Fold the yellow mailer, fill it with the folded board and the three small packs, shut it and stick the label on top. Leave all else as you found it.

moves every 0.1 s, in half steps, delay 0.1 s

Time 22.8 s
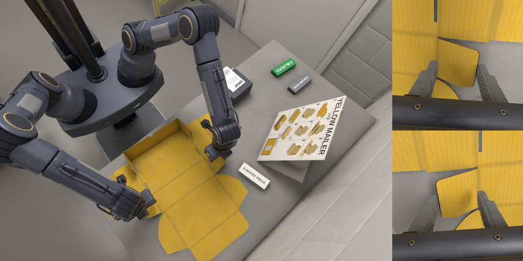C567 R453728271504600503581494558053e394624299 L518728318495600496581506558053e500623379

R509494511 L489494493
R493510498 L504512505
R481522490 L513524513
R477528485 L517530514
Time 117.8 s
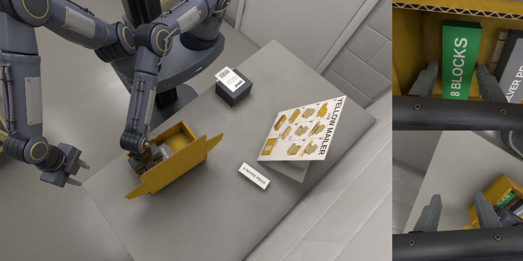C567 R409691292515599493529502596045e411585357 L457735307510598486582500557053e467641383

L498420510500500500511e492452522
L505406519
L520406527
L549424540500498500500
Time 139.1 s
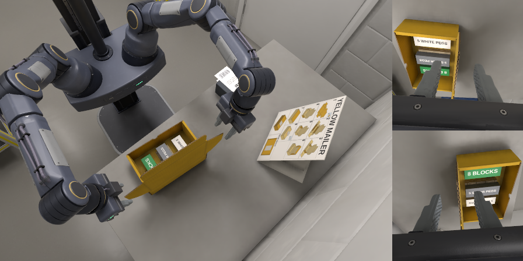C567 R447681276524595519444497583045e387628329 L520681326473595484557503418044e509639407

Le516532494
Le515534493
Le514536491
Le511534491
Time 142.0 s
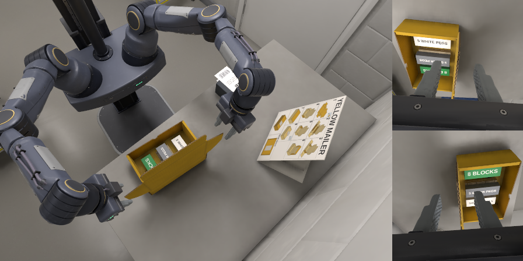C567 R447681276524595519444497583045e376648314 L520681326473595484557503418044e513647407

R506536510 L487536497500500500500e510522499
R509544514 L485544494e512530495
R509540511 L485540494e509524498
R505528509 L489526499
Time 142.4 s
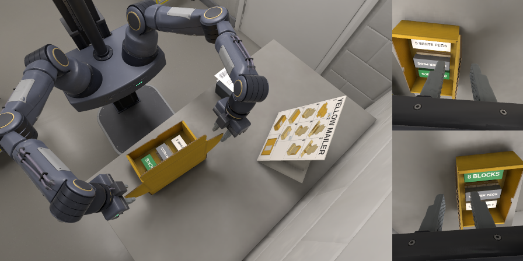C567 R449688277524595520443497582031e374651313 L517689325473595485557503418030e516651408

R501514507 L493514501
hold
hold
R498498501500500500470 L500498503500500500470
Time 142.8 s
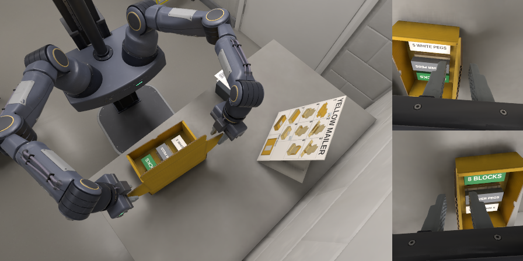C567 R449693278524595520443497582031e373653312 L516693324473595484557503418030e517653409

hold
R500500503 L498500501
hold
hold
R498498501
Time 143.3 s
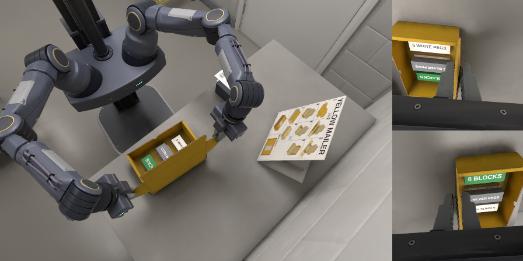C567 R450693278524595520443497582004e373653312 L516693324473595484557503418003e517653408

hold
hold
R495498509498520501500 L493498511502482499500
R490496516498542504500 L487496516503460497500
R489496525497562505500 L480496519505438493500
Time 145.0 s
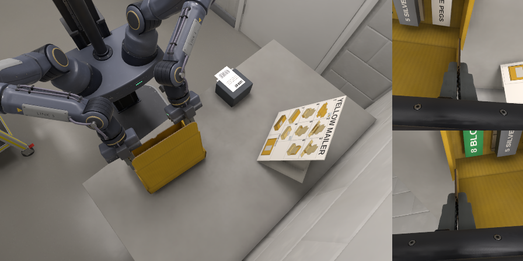C567 R449696300526587458586498551002e358622329 L495696333529587460579502562002e506622426

R479538525470496483500e494496505 L486538527473502481500e496496501
R480542522470496483500e503516485 L486542527474504478500e508514488
R483544520472496485500e513536466 L488544523474504478500
R486544517472496485500 L491544520475504479500
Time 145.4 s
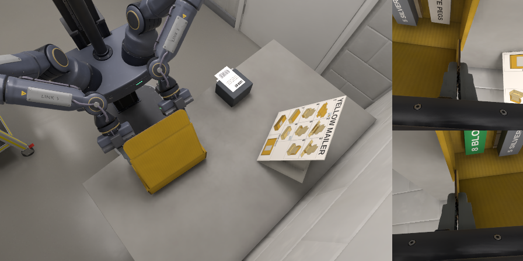C567 R445703306541568439585497553002e356620331 L492703338543568440580502560002e504620427

R489540515473498486500 L492540515477502482500
R492526509485498492500 L495526509487502490500
hold
L498504501504500502500
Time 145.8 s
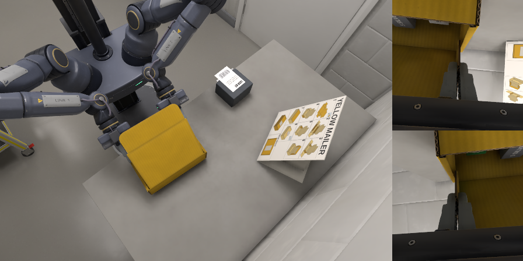C567 R442710309549548428583498556002e361631322 L490710341550548428582502558002e509630418

hold
R500504503
L498498501500500500500
hold
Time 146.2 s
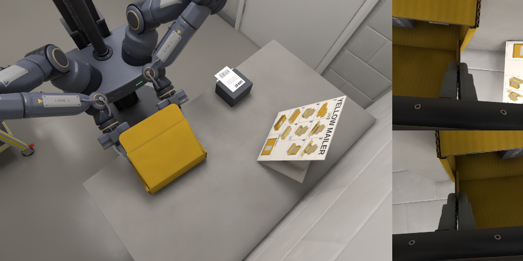C567 R442710309549548428583499556002e361631322 L490710341550548428582502558002e509630418

hold
L500498500
L500498500500500500524
hold
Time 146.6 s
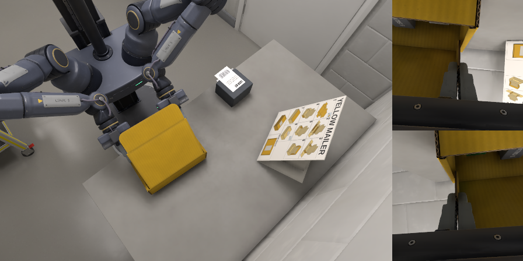C567 R442710309549549428583498556002e361631322 L490710342550548428582502558002e509630418

hold
hold
hold
hold
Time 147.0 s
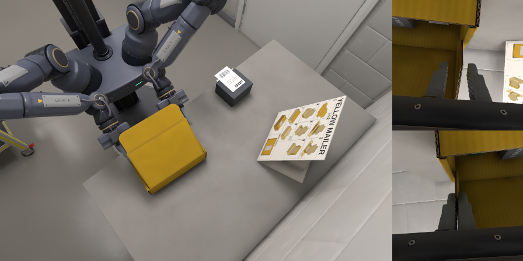C567 R442710309549549428583498556002e361631322 L490710341550548428582502558026e509630418

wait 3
L490494513503500500500
L481486527504502502487
L470472538509508492500
L463462546516516482500
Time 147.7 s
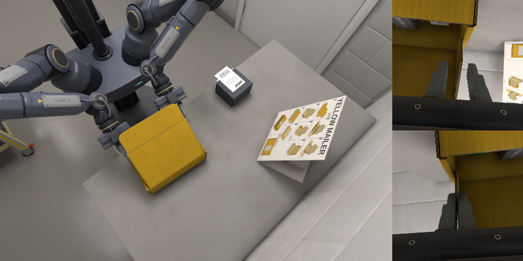C567 R442710309549549428583498556002e361631322 L488708345549550429582500557026e508628420

L462456542528532468500
L466458534541544455500
L469460526549552446500
L471462522552554444500
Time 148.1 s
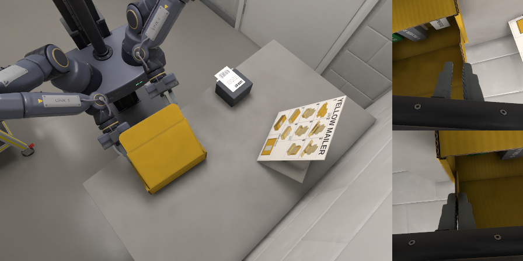C567 R442710309549549428583498556002e361631322 L480699353545554429589466530013e498614429

L473460520553556442500
L474460519552558441500
L473460515550554445500
L471456506547550450500
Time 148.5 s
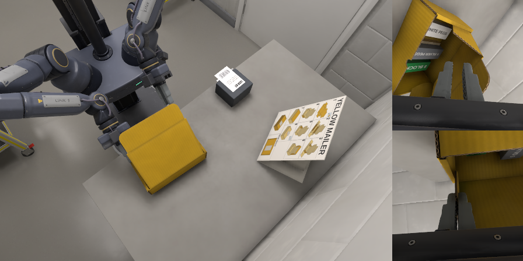C567 R442710309549549428583498556002e361631322 L474691357541563434567430475013e485604443

L469450482537540464500
L467442454529526478500
L462448430520512493500
L457456414515504503500e523524405
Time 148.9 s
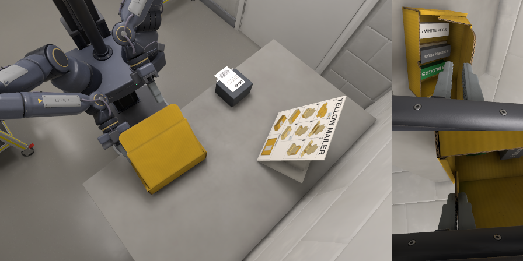C567 R442710309549549428583498556002e361631322 L468679351540570441541428443013e482602445

L456478409512500508500
L458498412513500510500
L468518433512500508500
L481532459508500506500
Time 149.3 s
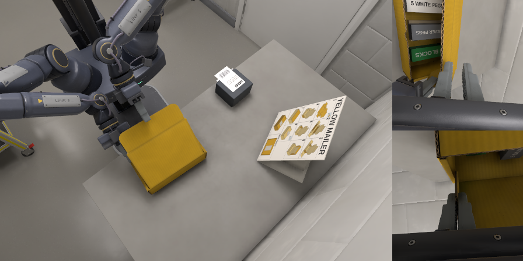C567 R442710309549549428583498556002e361631322 L459676331536578449544438435013e485608423

L493532480504500505500
L499524493
L500512500
L500504503500500500500
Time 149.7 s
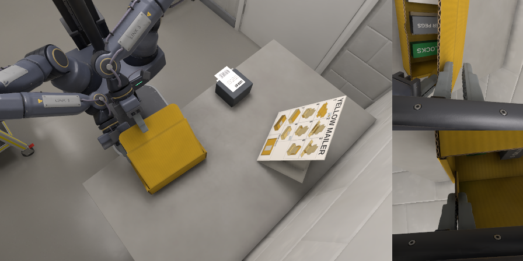C567 R442710309549549428583498556002e361631322 L457682327533581451546441434013e485612414

hold
hold
R500502500503500503524
hold
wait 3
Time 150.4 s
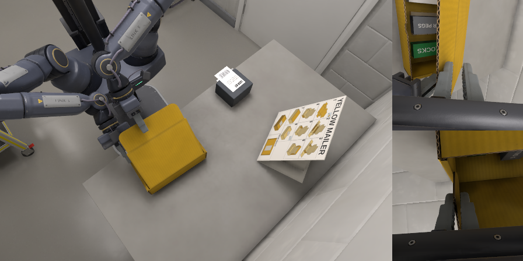C567 R442710309549550428583499556022e361631322 L457683327533581452546441434013e485612414

hold
hold
hold
R496494508
R488486520
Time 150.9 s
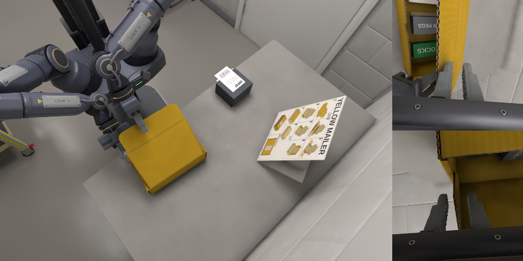C567 R442710308549550428583499556026e361631322 L457683327533581452546441434013e485612414

R473478527
R453474528
R432476515501500502500
R422490484504500505500
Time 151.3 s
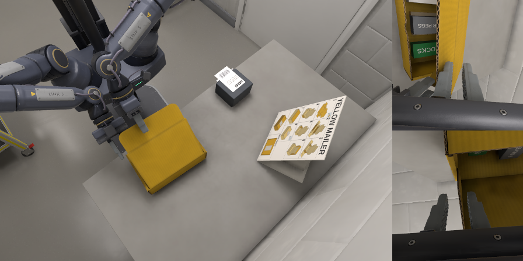C567 R436706313549550428583499556026e356626327 L457683327533581451546441434013e485612414

R424502459508498516540
R443512451518494534540
R463510453527490545540e505436581
R485504466526490541540e526454554
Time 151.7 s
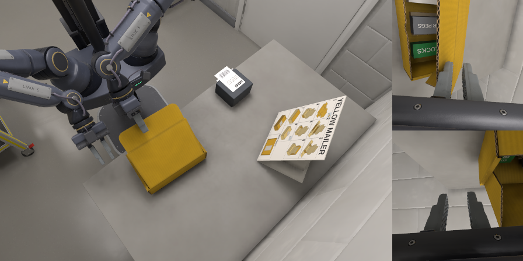C567 R421707306542562433582506557029e342614342 L457683327534581452546441434013e485612414

R496498477522490536540
R497502481521490535540
R499504483521482535528
R506508485522468536500
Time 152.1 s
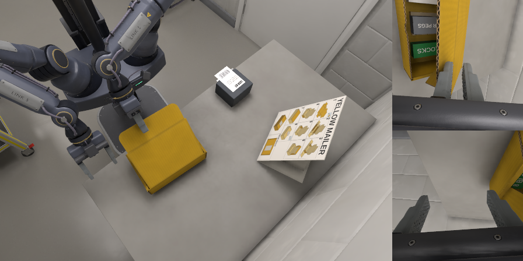C567 R419707299526582448574517565087e347608349 L457683327533581451546441434013e485612413

R517510489521452532500
R530512496519434520500
R537512500517420512500
R538510502515416506500
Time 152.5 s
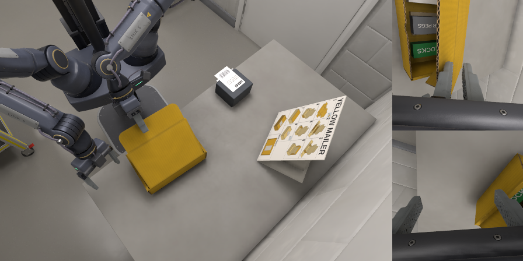C567 R424710296522594473536518591100e347617337 L457683327533581452546441434013e485612414

R539510504517414504500
R539510504515414503500e504582429
R538512505514418501500e516586432
R540518508515432496500
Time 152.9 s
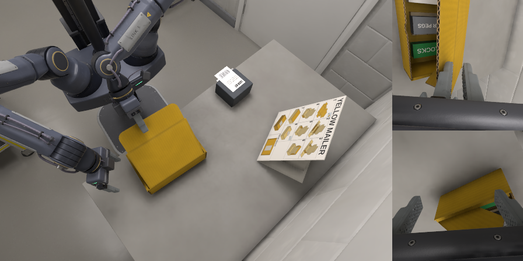C567 R431712296528596498481507598100e346629326 L457683327534581452546441434013e485612414

R544524513515446490500
R544528515514468483500
R538532515513486481500 L498504507499500498500
R525532511508496488500 L488524520491500495500
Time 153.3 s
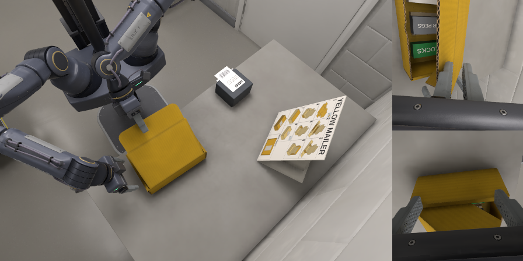C567 R440717298531593520445500583100e351645316 L457683327533581452546441434013e485612414

R512528505503500495500 L479544534484500490500
R504518505 L477554538481500487500e483502483
R501522504 L479550531483502488500e484508474
L488530517
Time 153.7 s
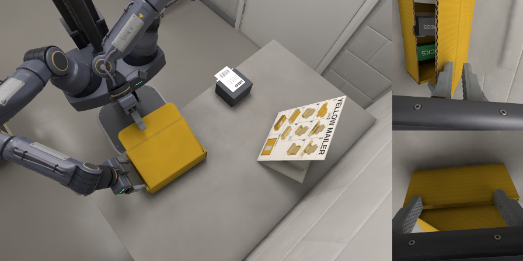C567 R443721299537590525443500582100e352650313 L453692333539572442541430441013e481611411

L498506507496500498500
L499486506497498497500
L496472508496500495500
L493458511493500495500
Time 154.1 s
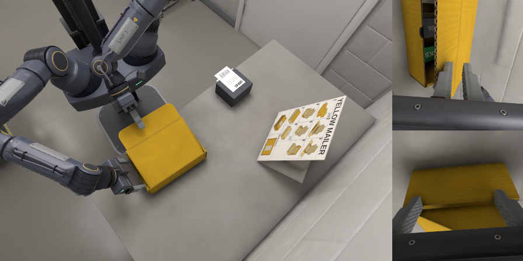C567 R443721299537589526443500582100e351651313 L452693335541568440539427444013e480611410

L495448512493500495500
L498444507496500498500
L501446502
L508450491505500503500
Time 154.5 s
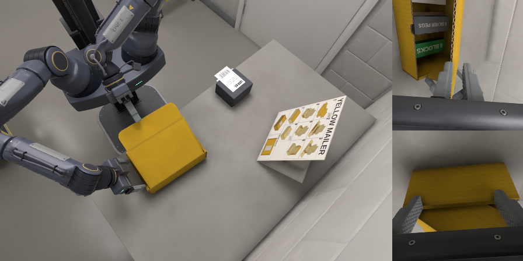C567 R443721299537589526443500582100e351651313 L450683336543564437536424447013e478607417

L513456484507500505500
L514464483507500505500
L513476487505500503500
L508488494
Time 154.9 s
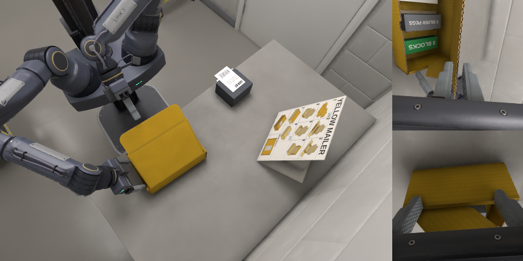C567 R443721299537589526443500582100e351651313 L452674334541568440539427444013e479606421

L502496499501500502500
L500498500
hold
hold
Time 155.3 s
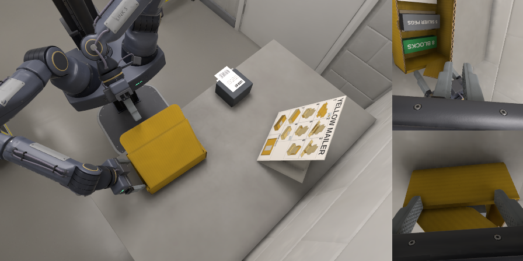C567 R443721299537589526443500582100e351651313 L453672332540570441539428442013e480606421

L504502499501500502500
L507504496503498503500
L509504495505498503500
L508504494
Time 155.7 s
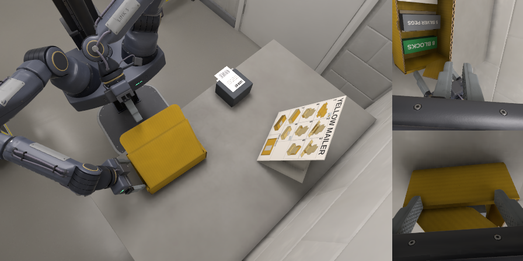C567 R443721299537589526443500582100e351651313 L454673332540571442541430442013e480606421

L508508494501500502500
L508510494501500502500
L508512494
L505514493499500498500
